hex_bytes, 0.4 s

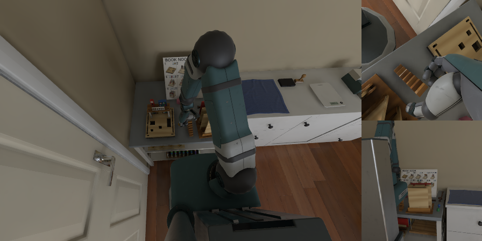R 68 785 423, 58 80 15, -77 60 -20, 39, tips 15 20 124, 23 74 100, 5 75 105. Base. Head -3 61. Camera 1651, 0 88 48, 100 0 0

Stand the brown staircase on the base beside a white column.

8038AD90780080080097B800800800800800800800800800800800800800800
